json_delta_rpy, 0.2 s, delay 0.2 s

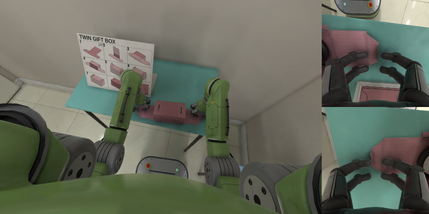R 429 -178 829, 0 -1 -100, 0 100 -1, 20, tips 18 -15 129, 18 21 132, -18 20 131, -18 -18 131. L 428 179 829, 0 0 -100, 0 100 0, 26, tips 18 19 131, 18 -23 133, -18 -22 133, -18 18 130. Base. Camera 96 8 1515, 45 6 -89, 13 -99 0

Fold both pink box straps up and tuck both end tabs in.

{"left": {"grip": 0.16}}
